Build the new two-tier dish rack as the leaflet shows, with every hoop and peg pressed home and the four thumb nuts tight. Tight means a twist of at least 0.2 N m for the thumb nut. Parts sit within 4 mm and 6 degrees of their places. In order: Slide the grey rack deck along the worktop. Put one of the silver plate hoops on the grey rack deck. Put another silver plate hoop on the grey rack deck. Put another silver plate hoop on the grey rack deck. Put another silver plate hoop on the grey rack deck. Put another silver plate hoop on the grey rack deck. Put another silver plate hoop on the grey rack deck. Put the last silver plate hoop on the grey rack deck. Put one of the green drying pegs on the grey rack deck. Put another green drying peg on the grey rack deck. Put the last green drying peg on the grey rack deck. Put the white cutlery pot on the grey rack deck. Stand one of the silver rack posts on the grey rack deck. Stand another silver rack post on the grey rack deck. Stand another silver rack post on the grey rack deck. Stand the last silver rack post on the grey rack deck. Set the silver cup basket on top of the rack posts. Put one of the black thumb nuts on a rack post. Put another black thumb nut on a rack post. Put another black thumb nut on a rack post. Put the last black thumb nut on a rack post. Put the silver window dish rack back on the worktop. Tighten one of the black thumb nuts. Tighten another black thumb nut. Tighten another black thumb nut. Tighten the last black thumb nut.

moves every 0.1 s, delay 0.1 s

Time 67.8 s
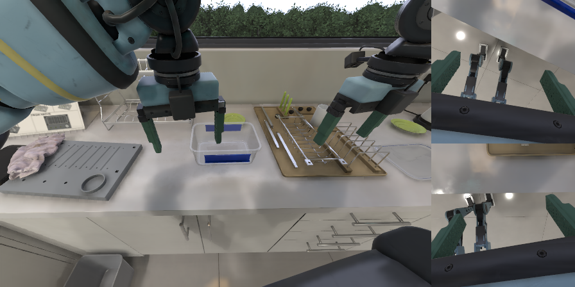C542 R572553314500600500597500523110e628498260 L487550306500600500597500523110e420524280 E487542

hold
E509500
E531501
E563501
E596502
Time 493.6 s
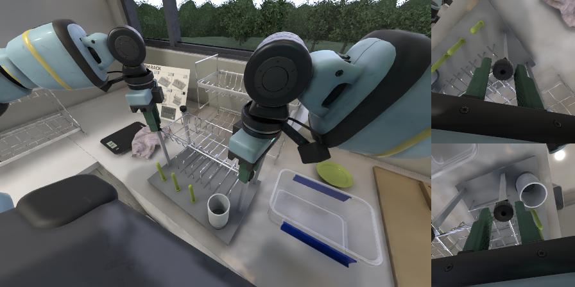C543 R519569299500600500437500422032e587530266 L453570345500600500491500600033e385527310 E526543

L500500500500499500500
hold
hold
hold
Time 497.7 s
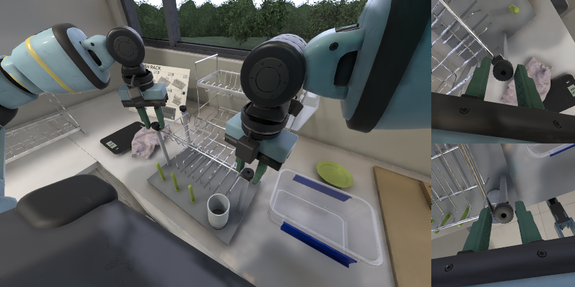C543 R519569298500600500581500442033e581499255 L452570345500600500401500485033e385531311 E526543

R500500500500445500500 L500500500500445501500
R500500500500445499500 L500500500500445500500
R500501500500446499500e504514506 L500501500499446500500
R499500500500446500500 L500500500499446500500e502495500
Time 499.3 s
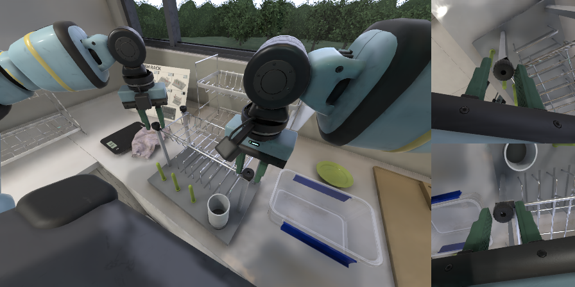C543 R519569298500600500410500543033e588522264 L453570345500600500595500532033e385528310 E526543

R500500500500455500500e500508502 L499500501500454500500e500498499
R500500500500471500500 L500500500500471500500
R500500500500485500467 L500500499500485500467
R500500500500494500500
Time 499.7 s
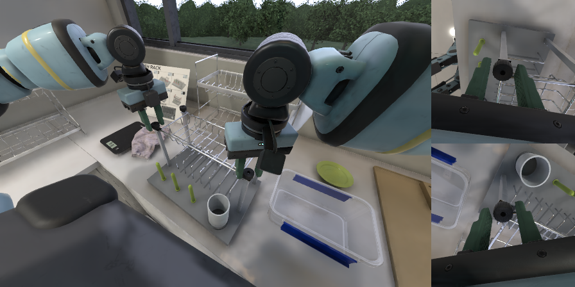C543 R519569298500600500401500486033e588525265 L452569345500600500561500579033e385527310 E526543

hold
hold
hold
L500500500
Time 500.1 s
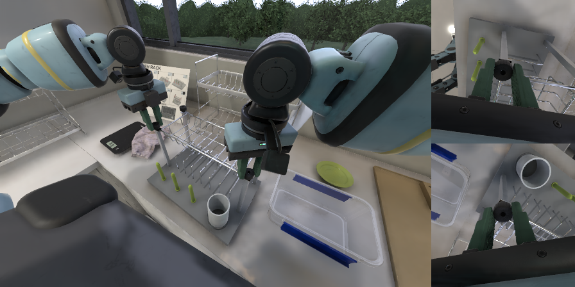C543 R519569298500600500401500483024e588526265 L452570345500600499560500580024e385527310 E526543

hold
hold
R500500500500504500500 L500500500500504500500
R500501500500524500500 L500501500500523500500
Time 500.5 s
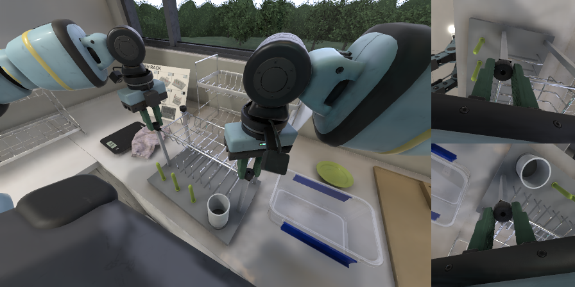C543 R519569298500600500401500484024e588526265 L452570345500600499560500580024e385527310 E526543

R500501500500544500500e500491497 L500501501500544500500e500500500
R500501500500553500500 L500501500500553500500
R500501501500554500500e500490497 L500501500500554499500
R500501501500555500500 L500501500500555499500
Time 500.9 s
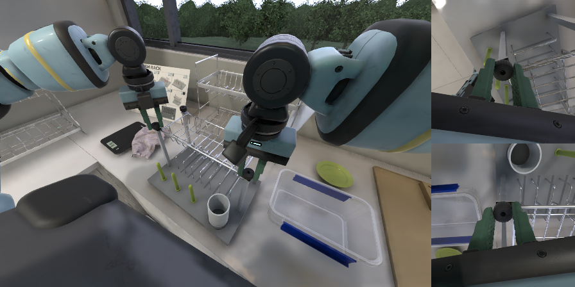C543 R519569298500600500412500548024e588523264 L453570345500600500596500527024e385528310 E526543

R500501500500555500500e500488496 L500502500500555500500e500500500
R500501500500555500500 L500502500500555500500
R500501500500554500500e499486495 L500502500500555500500
R500501500500554500500 L500502500500554500500
